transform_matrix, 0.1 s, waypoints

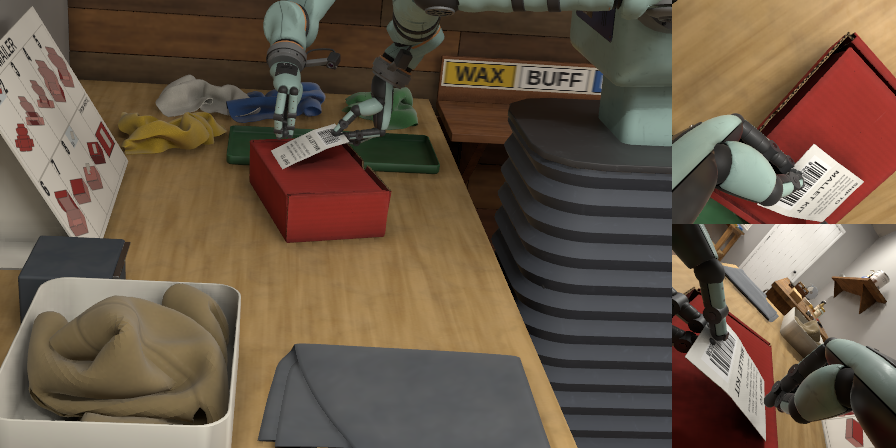R 525 -74 115, 3 31 -95, 10 95 31, 0, tips 10 42 102, 17 35 103, 2 42 105. L 441 -70 117, 88 23 -42, 41 10 91, 0, tips 14 -33 104, 17 -41 105, 4 -41 105. Base. Camera 569 1490 645, -8 -91 -40, -100 5 7
right matrix: -0.995 0.100 0.027 0.525 0.103 0.947 0.305 -0.074 0.005 0.306 -0.952 0.115; gripper: 0.000; thumb: 0.010 0.042 0.102; index: 0.017 0.035 0.103; middle: 0.002 0.042 0.105
left matrix: -0.246 0.408 0.880 0.441 0.969 0.098 0.225 -0.070 0.005 0.908 -0.419 0.117; gripper: 0.000; thumb: 0.014 -0.033 0.104; index: 0.017 -0.041 0.105; middle: 0.004 -0.041 0.105
base: 0.000 0.000 0.000

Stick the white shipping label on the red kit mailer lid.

right matrix: -0.994 0.106 0.033 0.523 0.111 0.946 0.304 -0.064 0.001 0.306 -0.952 0.113; gripper: 0.001; thumb: 0.014 0.054 0.096; index: 0.016 0.029 0.099; middle: 0.004 0.035 0.101
left matrix: -0.246 0.417 0.875 0.440 0.969 0.105 0.223 -0.070 0.001 0.903 -0.430 0.114; thumb: 0.014 -0.049 0.097; index: 0.017 -0.031 0.101; middle: 0.004 -0.037 0.103
base: 0.001 -0.001 0.000
